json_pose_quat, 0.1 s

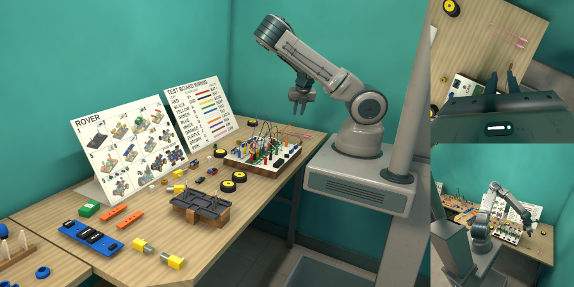R 369 -309 163, 16 -31 -94, -88 -48 1, 21. Base. Camera -73 1168 609, 47 -80 -38, -85 -52 2
{"arm": {"position": [0.369, -0.309, 0.163], "rotation": [0.092, 0.847, -0.501, 0.150], "gripper": 0.021}, "base": [0.000, 0.000, 0.000]}

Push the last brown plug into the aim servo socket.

{"arm": {"position": [0.363, -0.316, 0.142], "rotation": [0.136, 0.802, -0.549, 0.192]}}
